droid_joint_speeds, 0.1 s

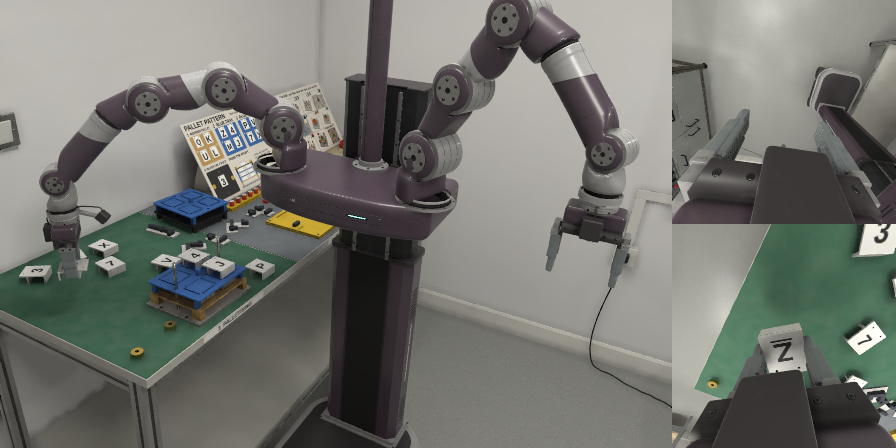R joints 46 55 32 50 0 43 -1, 410 -549 114, 0 0 -100, -71 -70 0, 52. L joints 72 22 0 116 0 41 -72, 174 528 324, 0 0 -100, 0 -100 0, 94. Torso joints 844. Base. Camera 1167 547 817, -80 -42 -43, -48 88 4

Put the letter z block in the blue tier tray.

[0.00, -0.31, 0.19, 0.27, 0.03, -0.19, -0.71, 0.55, 0.00, 0.00, 0.00, 0.00, 0.00, 0.00, 0.00, 0.00, 0.000, 0.000, 0.000, 0.00]
